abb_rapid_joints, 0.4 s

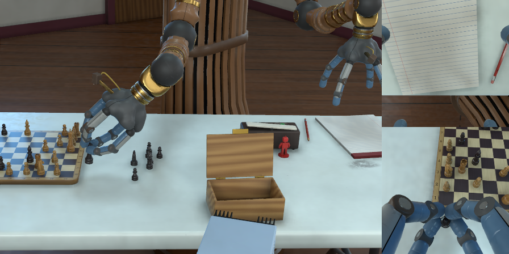R joints 82 22 -30 81 -33 -91 -149, 253 -915 104, -47 -53 -71, -19 84 -50, 12, tips 0 -15 175, 12 0 173, 4 18 176, -18 -3 176. L joints -33 23 -2 92 1 -115 125, 578 -104 129, 0 0 -100, 0 -100 0, 195, tips 0 110 179, 110 0 179, 0 -110 179, -110 0 179. Torso joints 436. Camera 1402 -1882 811, -59 70 -40, 75 65 4
T_ROB_R: MoveAbsJ [81.6,22.0,-30.2,81.4,-33.0,-90.6,-148.9], vmax, fine, tool0;
T_ROB_R: g_MoveTo 12.4;
T_ROB_R: Set_thumb [0.0,-14.5,175.2];
T_ROB_R: Set_index [11.7,-0.1,173.3];
T_ROB_R: Set_middle [3.8,17.5,176.1];
T_ROB_R: Set_ring [-17.6,-3.5,176.1];
T_ROB_L: MoveAbsJ [-33.5,22.7,-1.6,92.2,0.7,-114.9,125.2], vmax, fine, tool0;
T_ROB_L: g_MoveTo 195.4;
T_ROB_L: Set_thumb [0.0,109.8,178.8];
T_ROB_L: Set_index [109.9,0.0,178.8];
T_ROB_L: Set_middle [0.0,-109.9,178.8];
T_ROB_L: Set_ring [-109.8,0.0,178.8];
Set_torso [435.5];

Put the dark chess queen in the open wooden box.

T_ROB_R: MoveAbsJ [81.6,22.4,-29.9,83.3,-33.0,-92.6,-150.4], vmax, fine, tool0;
T_ROB_R: g_MoveTo 0.0;
T_ROB_R: Set_thumb [0.0,-15.0,175.3];
T_ROB_R: Set_index [11.1,-0.1,173.4];
T_ROB_R: Set_middle [-0.2,12.1,173.7];
T_ROB_R: Set_ring [-12.2,0.2,173.7];
